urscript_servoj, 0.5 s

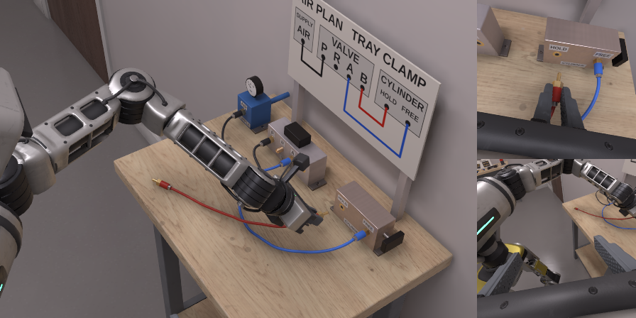R joints 59 33 -24 116 -58 89 -30, 312 -50 333, -31 84 -45, 93 37 5, 110. L joints 91 59 -109 93 -135 59 84, 580 402 68, 58 34 -74, 50 -86 0, 14. Torso joints 413. Base. Camera 472 -478 1079, -4 72 -70, 100 5 0
servoj([1.0306, 0.5686, -0.4246, 2.0226, -1.0158, 1.5493, -0.5209]) # right
rq_move(0) # right
servoj([1.5910, 1.0237, -1.9102, 1.6153, -2.3554, 1.0335, 1.4609]) # left
rq_move(224) # left
set_torso([0.413])
set_base([0.000, 0.000, 0.0000])

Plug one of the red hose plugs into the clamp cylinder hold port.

servoj([1.5419, 0.9259, -1.8955, 1.4165, -2.3259, 1.0162, 1.4756]) # left
rq_move(255) # left
